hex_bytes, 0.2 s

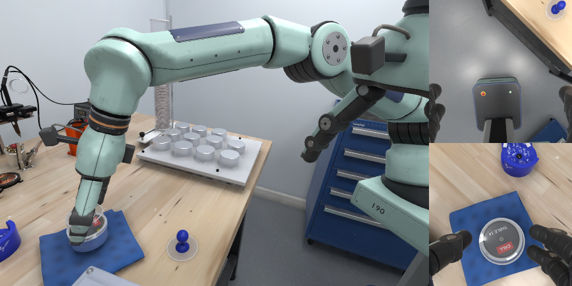R -221 303 315, -32 94 -9, -28 0 96, 76, tips 0 -50 177, 15 48 179, -15 48 178. L 195 143 217, 0 100 0, -38 0 92, 152, tips 0 92 177, 15 -91 178, -15 -91 178. Camera 1273, 3 42 91, 100 -7 0

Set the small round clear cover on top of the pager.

86B80666C80080080075D800800800800800800800800800800800800800800800000800800800800800800800800800
